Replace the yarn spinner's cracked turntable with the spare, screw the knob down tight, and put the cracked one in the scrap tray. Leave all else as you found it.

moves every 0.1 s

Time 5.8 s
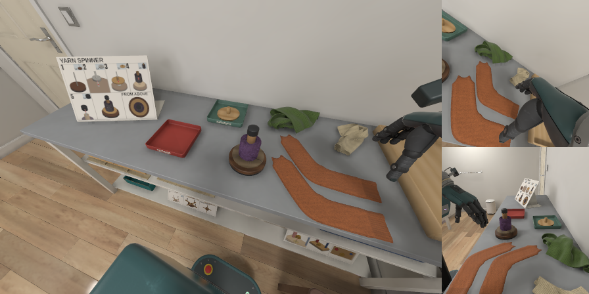C548 R594569301500600500543500590096t515488623i521606624m504606625r487607622l472604602e623569225

R499499500
R499497500
R498492499e500493498
R498485499e500486497
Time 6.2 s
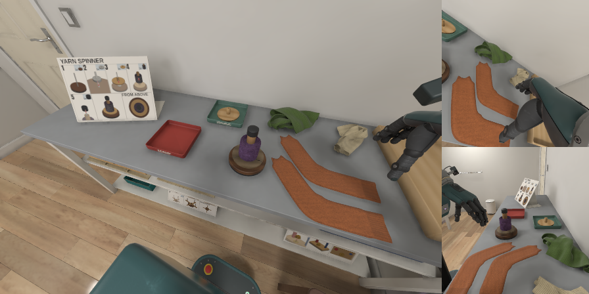C548 R594569301500600500543500590096t515488623i521606624m504606625r487607622l472604602e623570225

R498478499e500478497
R498474500e500475499
R499469500e500473501
R499470500e500474501
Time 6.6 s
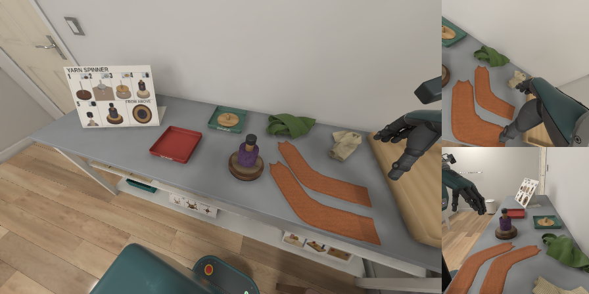C548 R594568301500600500543500590096t515488623i521606624m504606625r487607622l472604602e623570226

R499474499e500476498
R498477499e500477497
R498476499e500477498
R498476500e500477498
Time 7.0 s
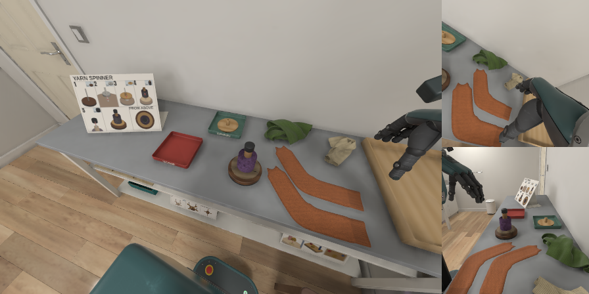C548 R594568301500600500543500590096t515488623i521606624m504606625r487607622l472604602e623570226

R499476500e500477497
R499476500e500477497
R499478499e500478496
R498483499e501481494
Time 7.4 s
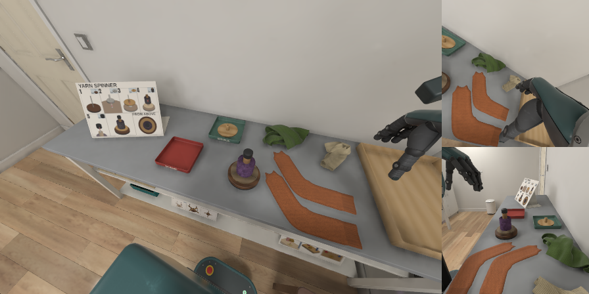C548 R594568301500600500543500590096t515488623i521606624m504606625r487607622l472604602e623570226

R498491499e501489494
hold
hold
hold
B500504501
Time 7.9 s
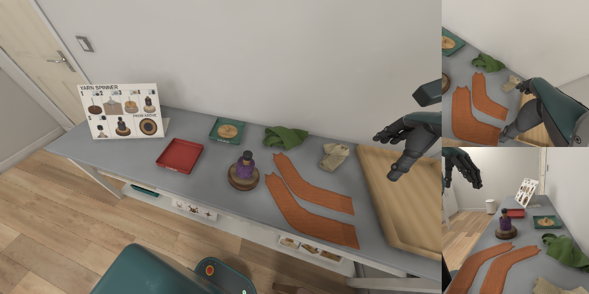C548 R594569301500600500543500590096t515488623i521606624m504606625r487607622l472604602e623569225

B500514505
B499529510
B498544514
B497555518
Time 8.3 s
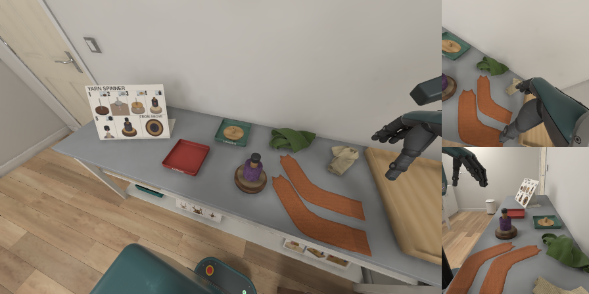C548 R593569302499600500543500590096t515488623i521606624m504606625r487607622l472604602e621569227

B497562520
B497565521
B497564520
B498559519
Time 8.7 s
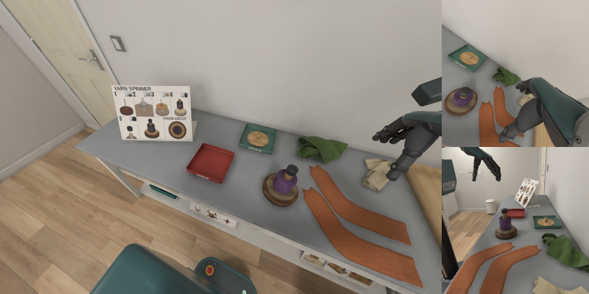C548 R594569301500600500543500590096t515488623i521606624m504606625r487607622l472604602e623569225

B498550517
B498539513
B499525508
hold
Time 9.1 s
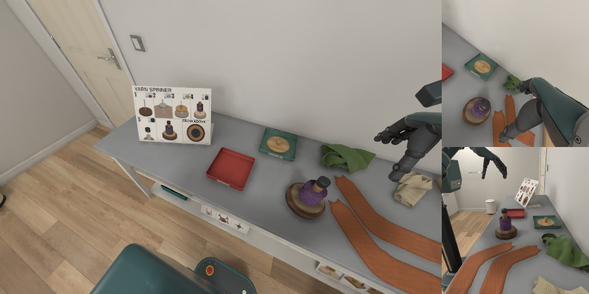C548 R595569300500600500543500590096t515488623i521606624m504606625r487607622l472604602e623569224

hold
hold
hold
hold
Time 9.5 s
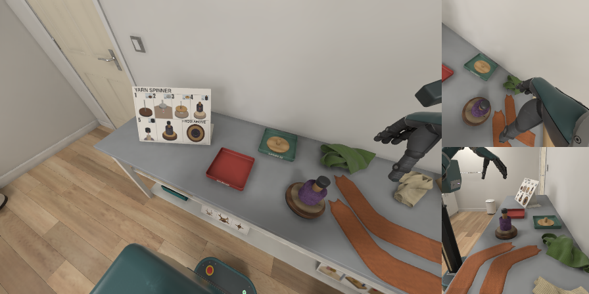C548 R594569301499600500544500590096t515488623i521606624m504606625r487607622l472604602e622569225

hold
hold
hold
hold
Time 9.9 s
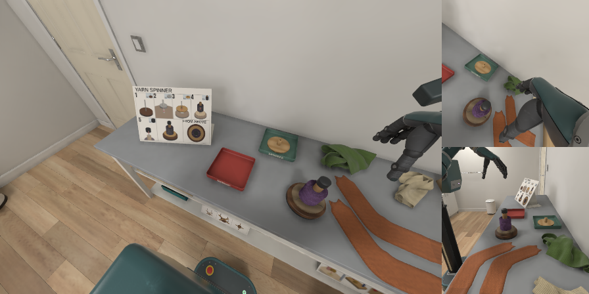C548 R594569301500600500543500590096t515488623i521606624m504606625r487607622l472604602e623569225

hold
Ri501500500r500492501l500499501
Ri502500500m501500500r500462496l502480507
Rm502500500r502437471l505448498
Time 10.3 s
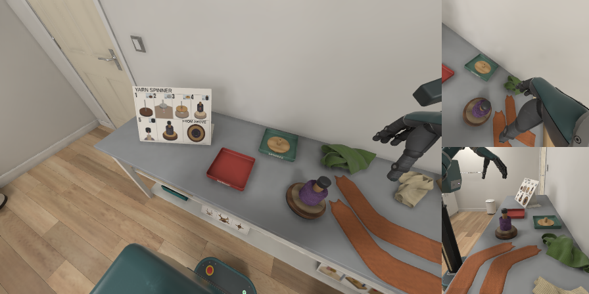C548 R594569301500600500543500590096t515488623i522605624m504606625r487602622l472603603e623569225

Ri502500500r502446450l507437471
Rr502473451l505458452
Rr501495472
Rl500500482
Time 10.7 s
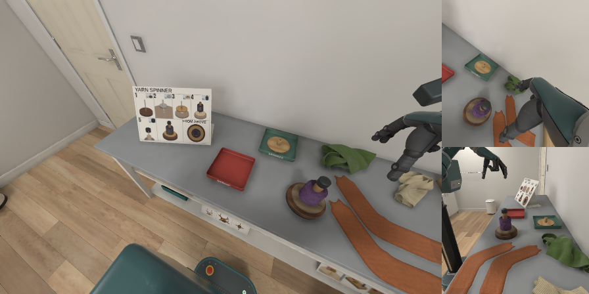C548 R594569301500600500543500590096t515488623i524605624m506606625r490540569l478538565e623569225

hold
R498500500r500500499l501500498
R496501501500501500500
R494504504499503501500e500497502
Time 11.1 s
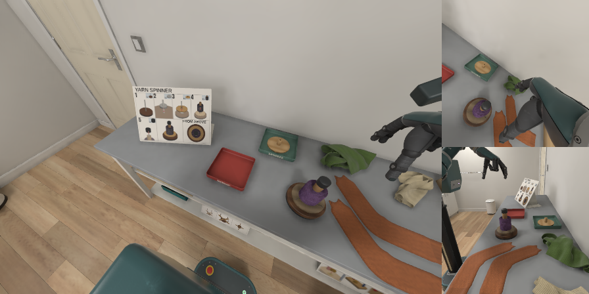C548 R593569301499600500544500590096t515488623i524605624m506606625r490540567l479539560e623569225

R491507506498505502500e500494504
R489510508498507503500e500493505
R487513510498508504500e500494506
R486515512498510504500e499490509
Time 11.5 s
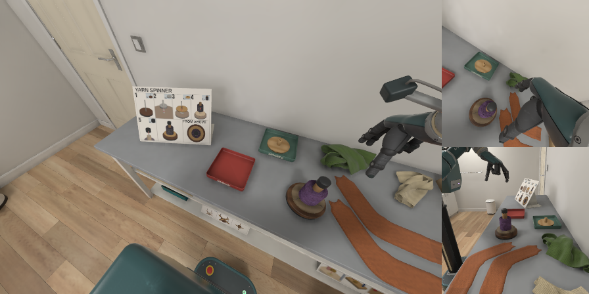C548 R589574305494600497553506585096t515488623i524605624m506606625r490540567l479539560e623566228

R485518512497513504500e499486510
R486520511497515503500e498486512
R487522510497516502500e498484512
R490524509497518501500
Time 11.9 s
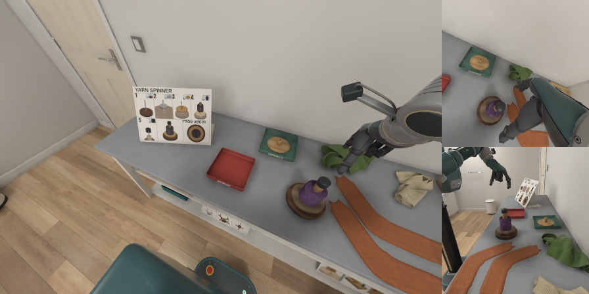C548 R585582309490599494567511573096t515488623i524605624m506606625r490540567l479539560e622561234

R494524508498519500500
R497525506499519498500
R501523503499519497500
R504521501500519496500
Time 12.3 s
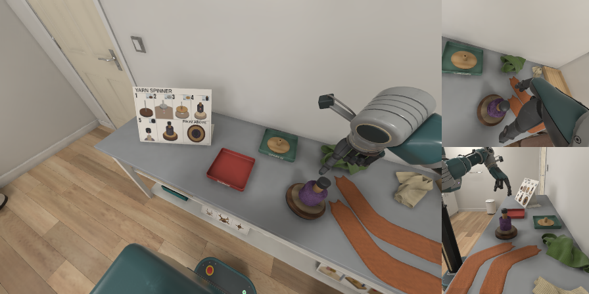C548 R584592312490599495585511552096t515488623i524605624m506606625r490540567l479539560e620563241

R507518499501518495500
R509516498501516494500
R510512497502514495500
R509510497502512495500
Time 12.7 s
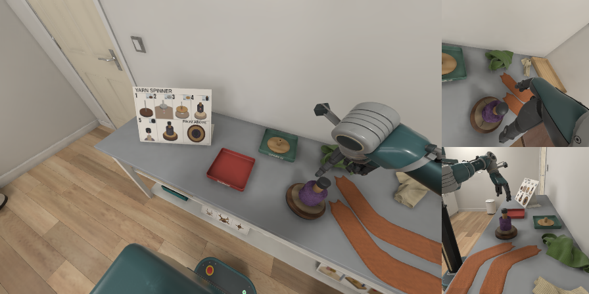C548 R589600311496600499596504529096t515488623i524605624m506606625r490540567l479539560e619566243

R508507497501509496500
R505504498501506497500
R502501498
R500500499
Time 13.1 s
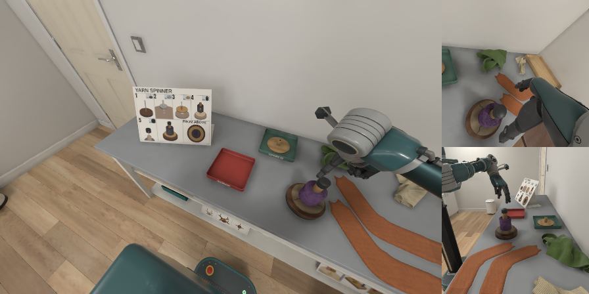C548 R591602311500600500598500522096t515488623i524605624m506606625r490540567l479539560e619565243

hold
hold
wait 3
R497498499
hold
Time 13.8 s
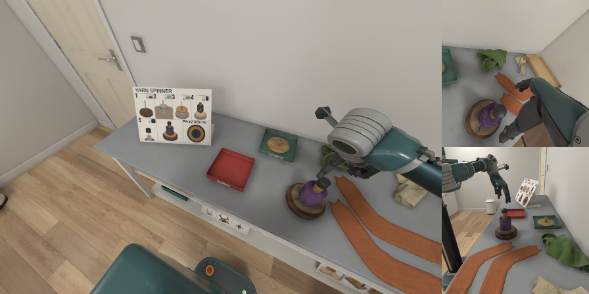C548 R591601311500600500598500522096t515488623i524605624m506606625r490540567l479539560e619565243

hold
hold
R498507499500497500500t500505501i500492501m500495500e502488495
R498516499500494500500t500510501i500486501m500489500e504485491
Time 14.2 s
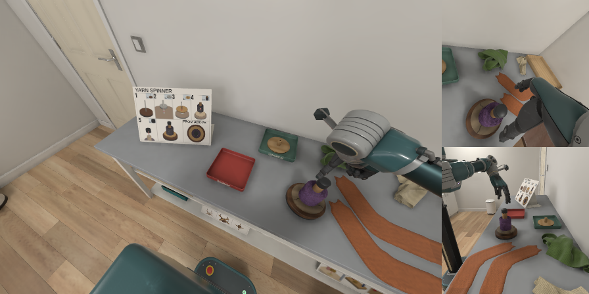C548 R591603311500600500597500524096t515491624i524600625m506603625r490540567l479539560e619562242

R498524499500490500500t500511501i500486501m500488500e504489488
R497528499500488500500t500513500i500489500m500488500e504497488
R498526499500491500500t500512500i500489500m500488500
R498522499500495500500t500513500i500489500m500488500
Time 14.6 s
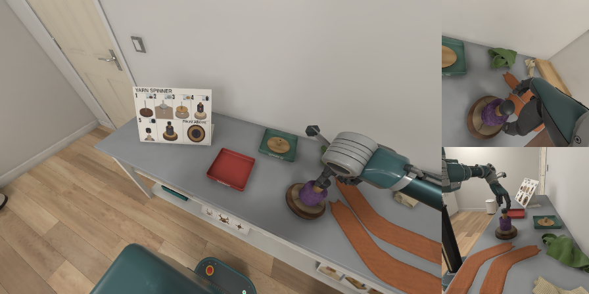C548 R590613311500600500593500536068t515504624i524586626m506590625r490540567l479539560e621561239

R498517499t500512500i500495500m500488500
R499514499t500505500i500495500m500495500
R499508499t500503500m500495500
Ri500498500m500499500
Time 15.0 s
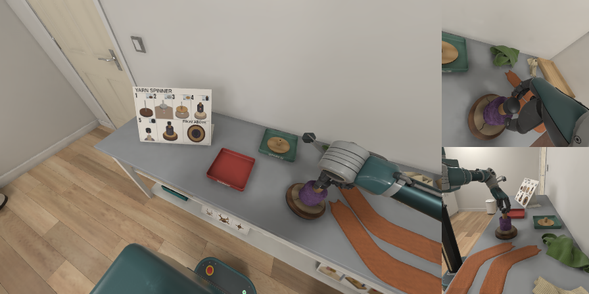C548 R590619311500600500593500538049t515514624i524578626m506579625r490540567l479539560e621563238

R498500499t500511499i499494499m500493499r500501498l500501498
Rt499500500i500499500m500499500r500500499l500500499
Rt500508499i500496499m500495499r500500499l500500499
Rt500497500i500503500m501502500r500500501l500500501
Rt500498500i500502500
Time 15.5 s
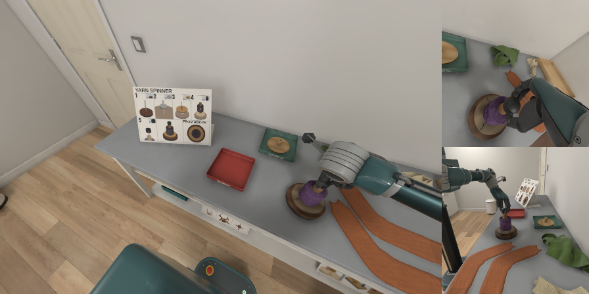C548 R590619310500600500593500538039t515520624i524575625m506574625r490540565l479539559e621563238

hold
hold
hold
R500500501t500505500i500495500m500496500
R501500502
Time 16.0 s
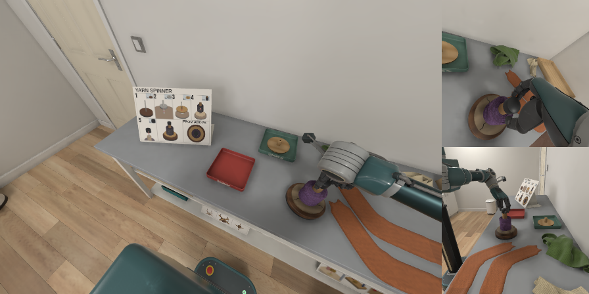C548 R590619310500600500593500538045t515517624i524577625m507577625r490540566l478539560e621564238

R501500502500499500500i500495500m500496500
Rt500504500i500495500m500496500
Rt500499500i500495500m500496500
R499500500500499500500i500495500m500496500
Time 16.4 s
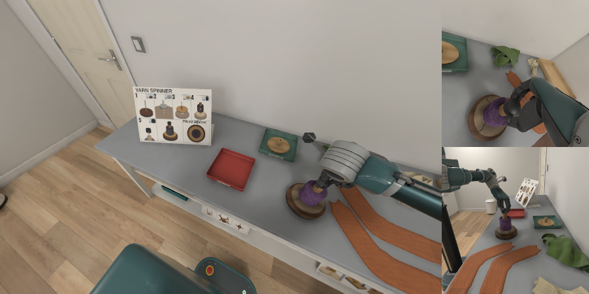C548 R591619311500600500592500539034t515520624i524569625m507570625r490540566l478539560e621564238

R499502500i500495500m500496500
R499503500500499500500i500501500m500496500
R499504499500498499500m500496500
R499503499500495499500m500499500
